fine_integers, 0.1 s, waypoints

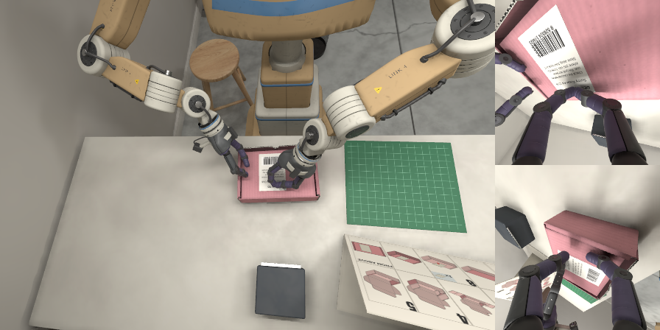R 428 -108 889, 42 44 -80, -87 -5 -49, 26, tips 0 -21 146, 0 21 146. L 470 -13 881, 23 -43 -88, 33 88 -34, 0, tips 0 1 144, 0 -8 147. Base. Camera 659 20 1573, -33 -16 -93, -8 99 -15
42782,-10756,88867,-19095,16058,-540,2555,0,-2099,14553,0,2116,14633,47048,-1273,88114,4131,27534,-5749,0,0,80,14350,0,-796,14672,0,0,0

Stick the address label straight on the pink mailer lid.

42676,-10758,88571,-19099,15966,-689,3667,0,-2035,14549,0,3248,14947,44402,-921,87761,4356,27554,-5614,0,0,-2512,12585,0,3590,11237,20,24,-1
